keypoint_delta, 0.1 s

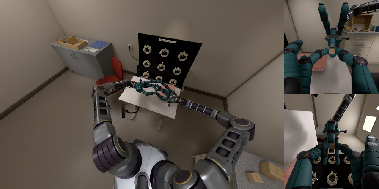R 173 855 671, -89 1 45, -1 -100 0, 20, tips 0 -26 232, 37 143 224, 0 22 234, -37 142 224. L 144 858 687, 93 -1 -38, -38 0 -93, 20, tips 0 27 231, 37 -124 232, 0 -21 233, -37 -124 232. Camera 1802, 0 80 60, 100 0 0

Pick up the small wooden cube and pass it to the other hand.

R500500500500485500500514500t500509497i500499500m500487495r500494503 L500500500505501513494501487t500496498i500499500m500506498r500499500
